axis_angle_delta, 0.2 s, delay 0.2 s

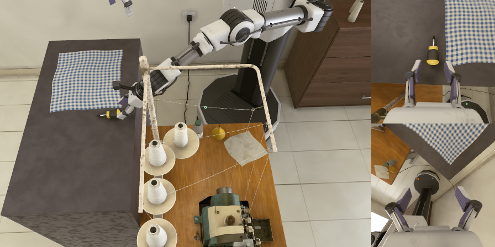R 584 -278 468, 0 9 -100, -5 -99 -9, 96. L 805 -77 254, 46 -47 -75, -70 -72 2, 52. Camera 1110 535 1196, -38 -36 -85, -68 73 0

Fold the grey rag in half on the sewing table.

right position: 0.0 0.0 0.0; rotation: -0.99 -0.11 -0.11 0.1
left position: -4.0 4.3 0.7; rotation: 0.02 0.74 0.67 17.7
